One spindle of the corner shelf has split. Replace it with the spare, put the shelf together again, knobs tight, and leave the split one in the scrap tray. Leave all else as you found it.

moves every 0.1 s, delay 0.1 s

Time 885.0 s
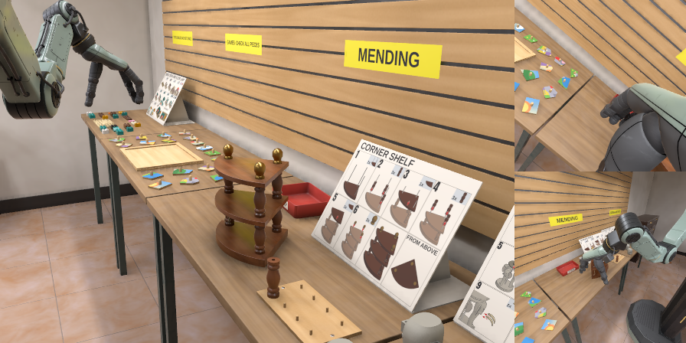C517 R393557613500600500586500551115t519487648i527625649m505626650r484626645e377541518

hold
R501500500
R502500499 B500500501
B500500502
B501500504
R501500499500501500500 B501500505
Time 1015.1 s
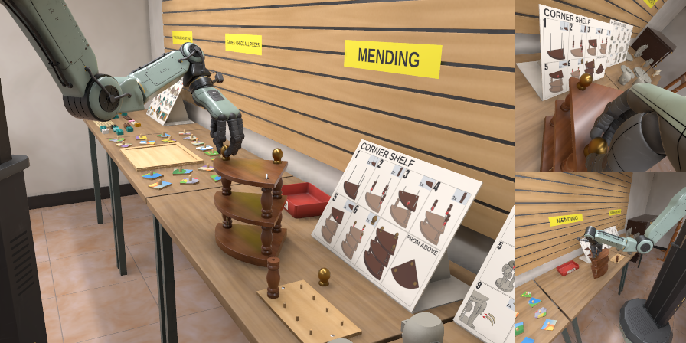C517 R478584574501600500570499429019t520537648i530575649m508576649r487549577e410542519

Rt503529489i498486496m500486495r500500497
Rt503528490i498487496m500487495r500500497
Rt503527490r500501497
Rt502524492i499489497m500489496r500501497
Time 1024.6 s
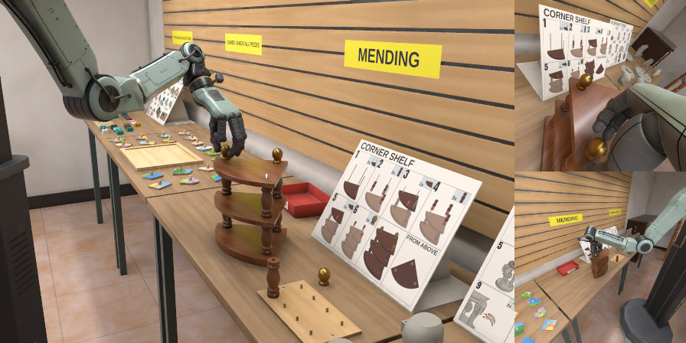C517 R478584573501600500570499429045t519524648i531588650m508588650r487548579e410542519

Rt500499500
Rt500503500i500497500m500496500
Rt500506500i500493500m500493500
Rt500510500i500491500m500490500
Rt500510501i500490500m500495500
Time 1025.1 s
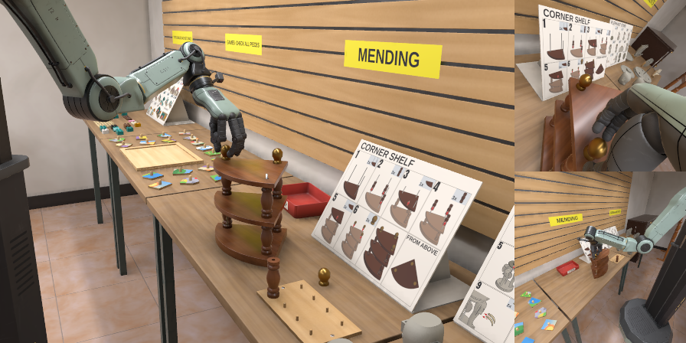C517 R478584573501600500570500429040t519527648i531585650m508585650r487548579e410542519

Ri500496500m500495500
Rt500502500i500496500m500496500
Rt501504498i500499499m500497499
Rt501515495i499493498m500493497r500501497
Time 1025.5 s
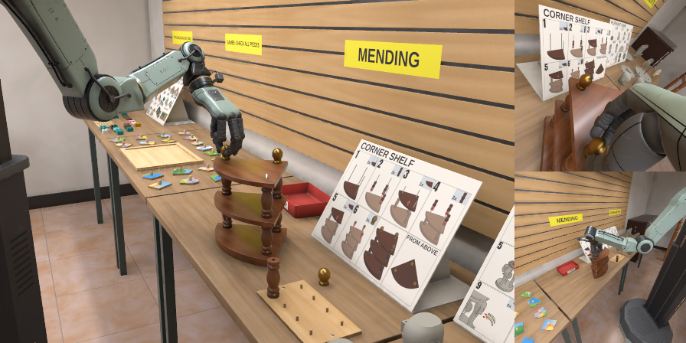C517 R478584573501600500570500429024t519535649i531577650m508577650r487548579e410542519

Rt502523492i498490497m499490495r500500496
Rt503530489i498487496m499487494
Rt504532487i498486495m499486493r500500497
Rt504533487i498484494m500484493r500500497
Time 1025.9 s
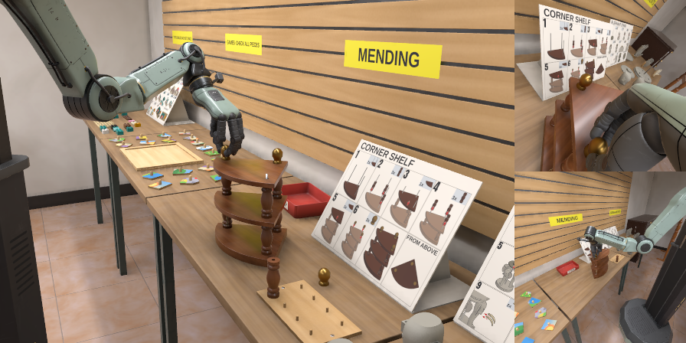C517 R478584574501600500570500429019t519537648i530575649m508575649r487548576e410542519

Rt503531488i498485495m500485494r500500497
R500499499500498500500r500501497
R500499499500494500500t503528490i498487496m499487495r500501497
R500499500500489500500t502525492i498489497m499488496r500501497
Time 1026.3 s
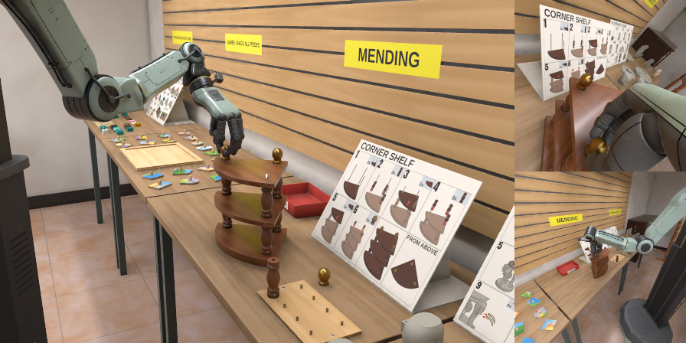C517 R478584574501600500571499430019t520537648i531574649m509575649r487549572e410542519

R500499500500485500500t502522493i498490497m499490496r500501497
R500500499500482500500t502519494i499491497m499491496
R500500499500482500500t501516495i499493498m500492497r500501498
R500500499500482500500t500514496i499494498m500494497r500502499
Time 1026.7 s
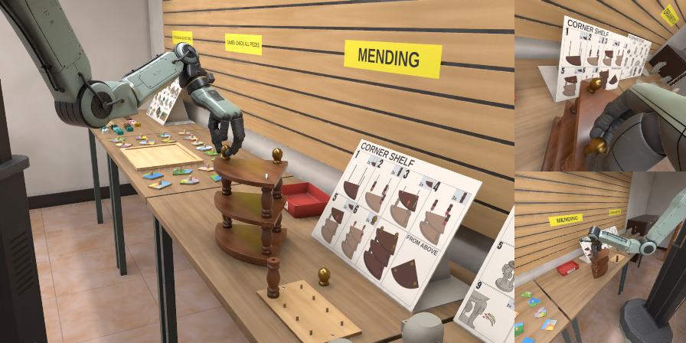C517 R477584574500600500585499447019t520537648i531575649m508575649r487550569e407545514

R500500499500482500500t500513496m500494498
R500500499501482500500t500514496
R500500499501482500500t500516495i499493498m500493497
R500500499500482500500t500519495i499491498m500492497
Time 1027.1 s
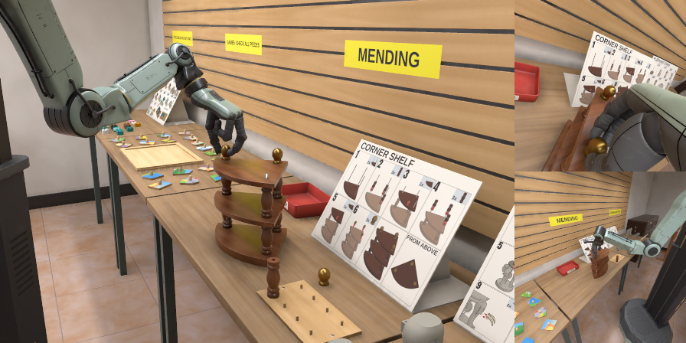C517 R477584573500600500596500472020t520536648i531575649m508575649r487552567e404549506

R500500500500482500500t501520494m500491496
R500500500500482500500i498490497m499490496
R500500499501482500500t501519494i498491497m499491497
R500500499501482500500t500517495i498492497m500492497
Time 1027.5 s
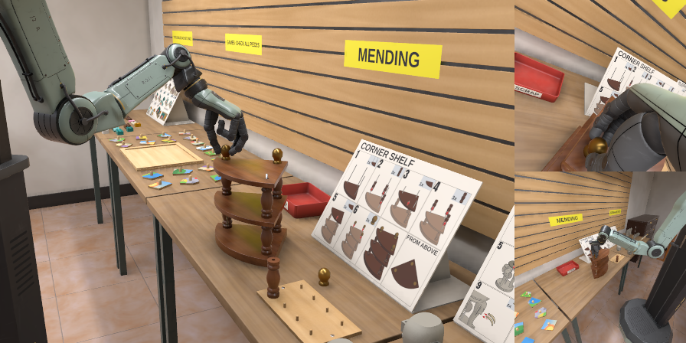C517 R477584573500600499600500500019t520537648i531574650m508575649r487552567e401551500

R500500499500482500500t500515496i499493498m500493498
R500500499500483500500t500514496
R500500499500483500500i499493498m500494498
R500500499500482500500t499513496i499494498
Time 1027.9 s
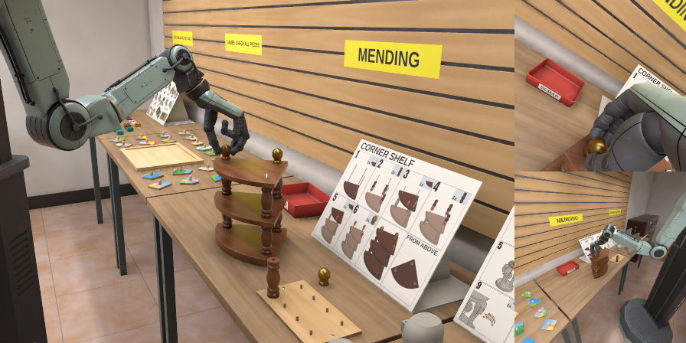C517 R477584573500600500596500527020t520536648i531575650m508575650r487552567e400552495

R500500500501482500500t499512497
R501500499501482500500m500495498
R501500499500482500500
R501500500500482500500t499512497i499495499
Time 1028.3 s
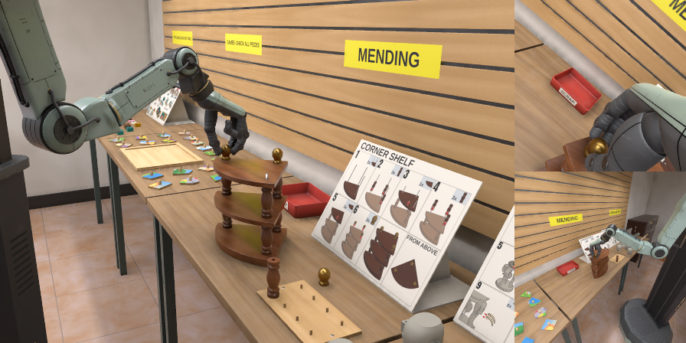C517 R477584573501600500585499553020t520536648i531574649m508575650r487552567e399553492

R501500500500482501500t499511497
R501500500500482501500
R501500500500482500500
R501500500501482500500t499510497
